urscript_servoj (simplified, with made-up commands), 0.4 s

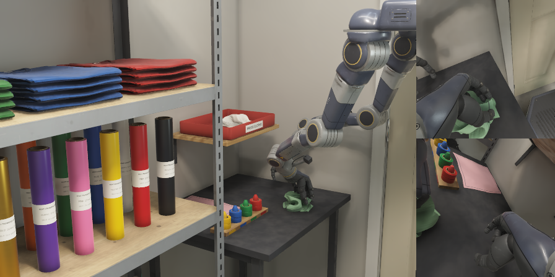R joints 13 31 -7 39 41 -53 -73, 573 -197 835, 0 0 -100, 71 71 0, 32, tips 15 14 124, 15 79 126, 6 43 74, -10 40 66, -21 39 59. L joints -21 34 -11 26 54 -61 -76, 395 -85 803, -31 -3 -95, -9 100 0, 22, tips 15 -26 125, 24 -62 126, 6 -64 126, -10 -40 66, -21 -39 60. Torso joints 773. Base. Camera -461 1659 1490, 59 -77 -22, -80 -61 -2
right: servoj([0.2323, 0.5444, -0.1179, 0.6842, 0.7207, -0.9187, -1.2671])
right: rq_move(170)
right: set_thumb([0.015, 0.014, 0.124])
right: set_index([0.015, 0.079, 0.126])
right: set_middle([0.006, 0.043, 0.074])
right: set_ring([-0.010, 0.040, 0.066])
right: set_little([-0.021, 0.039, 0.059])
left: servoj([-0.3703, 0.5893, -0.1956, 0.4491, 0.9475, -1.0633, -1.3308])
left: rq_move(197)
left: set_thumb([0.015, -0.026, 0.125])
left: set_index([0.024, -0.062, 0.126])
left: set_middle([0.006, -0.064, 0.126])
left: set_ring([-0.010, -0.040, 0.066])
left: set_little([-0.021, -0.039, 0.060])
set_torso([0.773])
set_base([0.000, 0.000, 0.0000])

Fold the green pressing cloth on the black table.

right: set_thumb([0.014, 0.014, 0.125])
right: set_ring([-0.010, 0.040, 0.065])
left: rq_move(246)
left: set_thumb([0.015, -0.036, 0.125])
left: set_index([0.024, -0.051, 0.126])
left: set_middle([0.006, -0.055, 0.126])
left: set_ring([-0.011, -0.040, 0.066])
set_base([0.000, 0.000, 0.0004])
